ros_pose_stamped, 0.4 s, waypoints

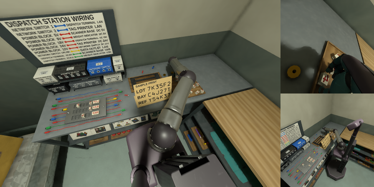R 580 -491 33, -6 1 -100, -20 -98 0, 25, tips 15 19 124, 15 75 125, 6 43 74, -10 40 66, -21 40 59. Base. Camera 11 128 772, 53 -18 -83, -32 -95 0
pose: {position: {x: 0.5799, y: -0.4912, z: 0.0329}, orientation: {x: -0.995, y: 0.099, z: 0.029, w: 0.004}}
gripper: {position: 0.0250}
thumb: {thumb_x: 0.0151, thumb_y: 0.0189, thumb_z: 0.1240}
index: {index_x: 0.0153, index_y: 0.0746, index_z: 0.1253}
middle: {middle_x: 0.0064, middle_y: 0.0432, middle_z: 0.0737}
ring: {ring_x: -0.0098, ring_y: 0.0400, ring_z: 0.0662}
little: {little_x: -0.0211, little_y: 0.0395, little_z: 0.0594}
base: {forward: 0.0000, left: 0.0000, turn_left: 0.000}

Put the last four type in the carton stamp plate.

pose: {position: {x: 0.5792, y: -0.4917, z: 0.0310}, orientation: {x: -0.995, y: 0.099, z: 0.029, w: 0.004}}
gripper: {position: 0.0187}
thumb: {thumb_x: 0.0151, thumb_y: 0.0229, thumb_z: 0.1240}
index: {index_x: 0.0153, index_y: 0.0696, index_z: 0.1253}
middle: {middle_x: 0.0064, middle_y: 0.0432, middle_z: 0.0738}
ring: {ring_x: -0.0099, ring_y: 0.0399, ring_z: 0.0656}
little: {little_x: -0.0209, little_y: 0.0395, little_z: 0.0595}
base: {forward: 0.0000, left: -0.0002, turn_left: 0.000}
